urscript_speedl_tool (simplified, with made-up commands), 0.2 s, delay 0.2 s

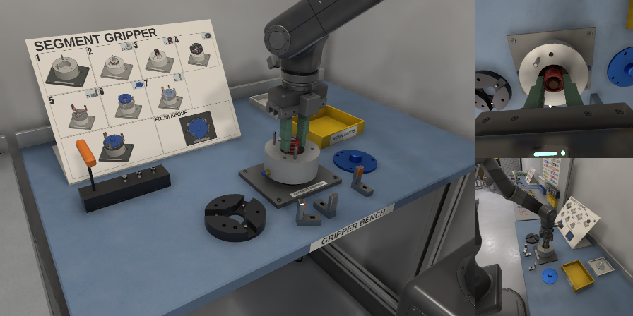R 117 369 685, 0 100 0, 84 0 54, 29. Base. Camera 459, 1 51 86, 100 -1 0

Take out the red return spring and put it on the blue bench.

speedl(in_tool([-0.002, 0.001, -0.094, 0.00, 0.00, 0.00]), a=5)
rq_move(252)
set_base([0.000, 0.000, 0.00])
